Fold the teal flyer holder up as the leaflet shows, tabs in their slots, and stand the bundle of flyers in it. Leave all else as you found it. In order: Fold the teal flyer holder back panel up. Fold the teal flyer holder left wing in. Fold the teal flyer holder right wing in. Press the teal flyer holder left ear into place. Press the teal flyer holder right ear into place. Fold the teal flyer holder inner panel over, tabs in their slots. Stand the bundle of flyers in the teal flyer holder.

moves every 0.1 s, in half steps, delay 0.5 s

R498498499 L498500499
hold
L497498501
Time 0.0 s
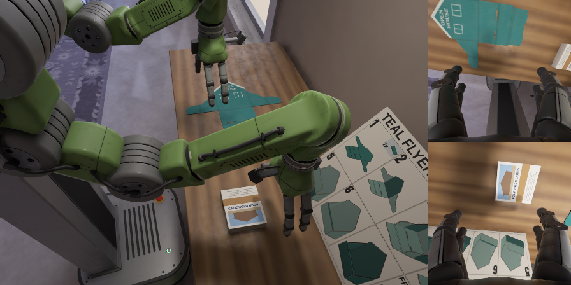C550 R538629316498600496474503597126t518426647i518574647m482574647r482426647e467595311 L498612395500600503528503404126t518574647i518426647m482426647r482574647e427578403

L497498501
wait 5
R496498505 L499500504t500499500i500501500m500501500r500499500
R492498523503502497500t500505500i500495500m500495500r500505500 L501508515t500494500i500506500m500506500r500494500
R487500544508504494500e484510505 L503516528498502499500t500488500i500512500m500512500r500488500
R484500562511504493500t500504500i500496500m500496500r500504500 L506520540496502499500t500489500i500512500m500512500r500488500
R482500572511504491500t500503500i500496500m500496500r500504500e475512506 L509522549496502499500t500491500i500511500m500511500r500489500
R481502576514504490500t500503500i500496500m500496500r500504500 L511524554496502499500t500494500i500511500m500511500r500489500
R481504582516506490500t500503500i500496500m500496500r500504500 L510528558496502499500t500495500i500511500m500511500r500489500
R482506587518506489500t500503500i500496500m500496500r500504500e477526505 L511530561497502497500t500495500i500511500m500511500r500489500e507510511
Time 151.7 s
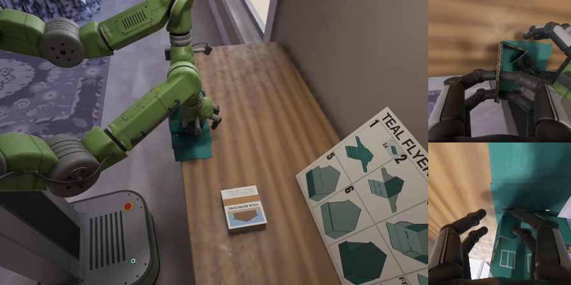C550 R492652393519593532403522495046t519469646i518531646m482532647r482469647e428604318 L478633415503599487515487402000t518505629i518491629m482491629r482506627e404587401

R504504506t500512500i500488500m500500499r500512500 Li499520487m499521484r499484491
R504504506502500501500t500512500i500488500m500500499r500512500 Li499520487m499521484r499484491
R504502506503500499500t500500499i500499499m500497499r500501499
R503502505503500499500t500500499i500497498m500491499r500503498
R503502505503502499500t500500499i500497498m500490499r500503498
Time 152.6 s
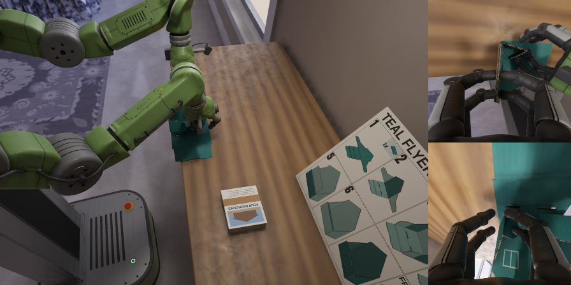C550 R493653395519592534403522495016t519484646i518516646m482531646r482484646e429604319 L478633415503599487515487402000t519505629i518491629m482491629r482506627e404587401

R500500500t500504499i500495499m500494499r500506499
Rt500504499i500494498m500492498r500507498
Rt500505499i500494498m500492498r500508497
Ri500494498m500493498r500508497
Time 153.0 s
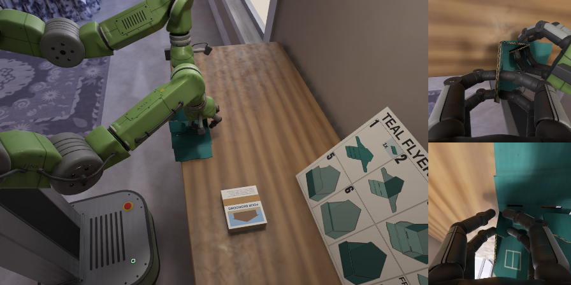C550 R494653396520591535403523496008t519487645i518511644m482521645r482488644e430604320 L478633415503599487515487402000t519505628i518491629m482491629r482506627e404587401

Rt500503499i500494498m500494498r500509497
Rm500496499
Ri500494498
Rm500499500
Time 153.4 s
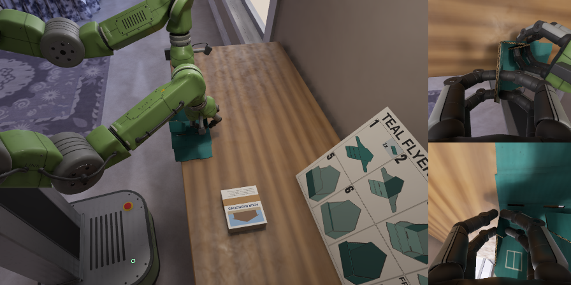C550 R494653396520591536403523496000t519492644i518507643m482516644r482490644e430604320 L478633415503599487515487402000t519505628i518491629m482491629r482506627e404587401

hold
hold
R497498495i500497499r500504499
R497496489496500499500t500499500i500501500m500500499r500501500
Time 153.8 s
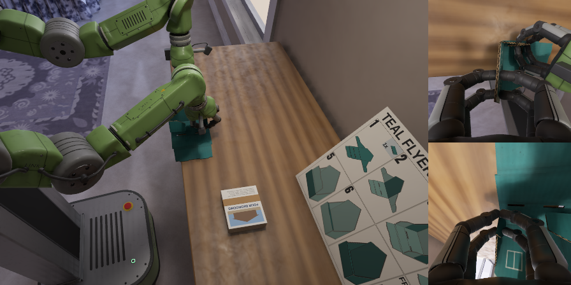C550 R494653396520591536403523496000t519494643i518507643m482511643r482491644e430604320 L478633415503599487515487402000t519505628i518491629m482491629r482506627e404587401

R498492480494500498500m500501500r500499500
R499490477494500498500t500498500i500502500m500502500r500499499
R501488477494500498500t500497500i500503500m500502500r500498499
R502486475492500497500t500496500i500504500m500503500r500497499
R502482473493500496500t500487502i500513502m500512502r500489501
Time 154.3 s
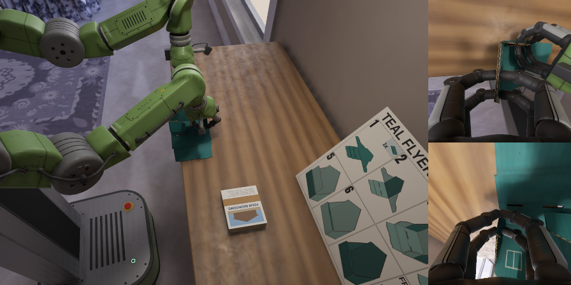C550 R494653395520592534403523496000t519495643i518506644m482512643r482490645e430604319 L478633415503599487515487402000t519505628i518491629m482491629r482506627e403587401

R503480472493502496500t500483503i500517503m500518503r500485502
R501476471494502494500t500485503m500514503
R499470470494502492500i500509501m500506501
R494472468494504494500m500499500
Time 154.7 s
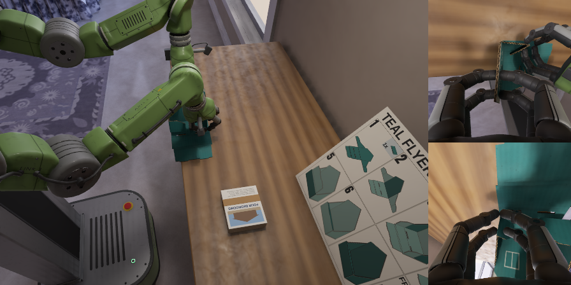C550 R494651390522593530403524495002t519491643i518509643m482515643r482487645e429604318 L478633415503599487515487402000t519505628i518491629m482491629r482506627e404587401

R491476470494504494500t500498500i500503500
R489484471495504490500m500498500r500499500
R485494470496504488500
R480500470496504486500
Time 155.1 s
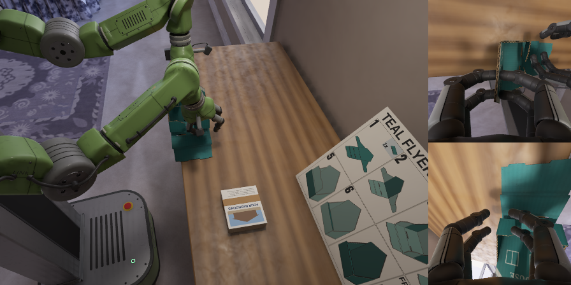C550 R495646384527593526404529495035t519474646i518525646m482530646r482474646e426605315 L478633415503599487515487402000t519505628i518491629m482491629r482506627e404587401

R476502471499504485500
R472504470499504485500
R470504471497504484500
R470504471497506484500
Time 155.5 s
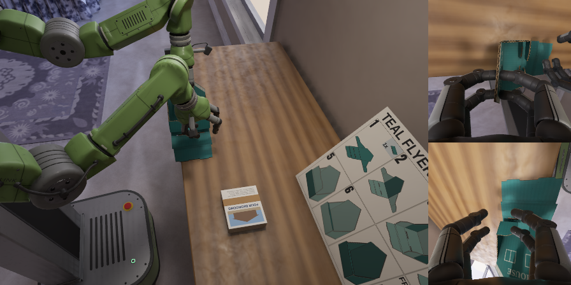C550 R492642377534592521406535497040t519472646i518528646m482528646r482472646e421606311 L478633415503599487515487402000t519505628i518491629m482491629r482506627e404587401

R467506472499506485500
R468508475498504487500 L497508497
R470510477498502487500
R467516479500502487500
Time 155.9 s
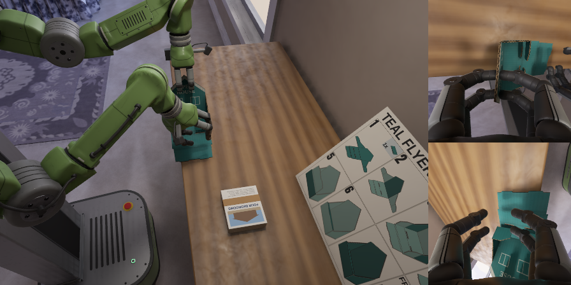C550 R487643371545587519411546499040t519472646i518528646m482528646r482472646e412608302 L478633415503599487515487402000t519505628i518491629m482491629r482506627e404587401

R463522477500502487500
R465526478502502488500
R469530479501502490500
R474532483499502489500
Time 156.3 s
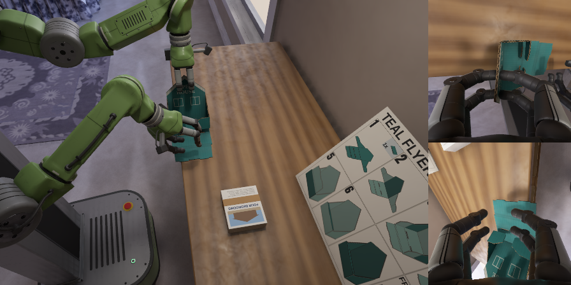C550 R480644365555582516417555501040t519472646i518528646m482528646r482472646e404608293 L478633415503599487515487402000t519505628i518491629m482491629r482506627e404587401

R480532489499502489500
R488532492501502492500
R493528496502502494500
R496526499
